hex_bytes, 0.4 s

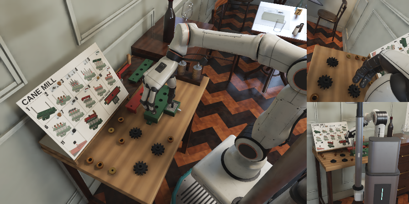R 31 628 578, 1 99 -11, -80 -6 -59, 69, tips 21 16 177, 34 107 179, 9 107 178, -14 57 93, -30 56 85. Camera 792, 0 73 69, 100 0 0

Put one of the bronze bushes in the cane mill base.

82ED1E97983A79E7CCABE8008B07FE8007BB7F48007B77F4800800800800800800
